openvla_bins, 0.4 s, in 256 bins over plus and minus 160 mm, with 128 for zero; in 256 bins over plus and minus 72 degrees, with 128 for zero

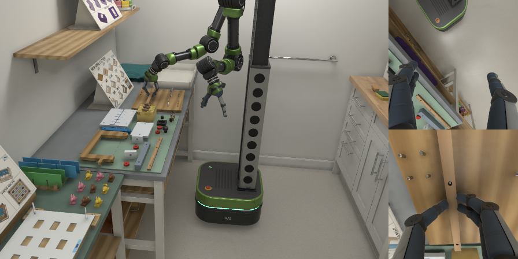R -282 -233 2387, -4 89 45, 100 6 -3, 13, tips 0 -17 145, 12 13 146, -12 13 146. L 104 -106 1914, -2 86 51, 72 37 -58, 126, tips 0 75 145, 12 -74 147, -12 -74 147. Base. Camera 949, 3 -89 -46

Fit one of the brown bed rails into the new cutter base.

128 137 133 128 128 129 0 128 128 128 128 128 128 128 128 128 128 128 128 128 128 128 255 128 128 128 128 128 128 128 128 128 128 128 128
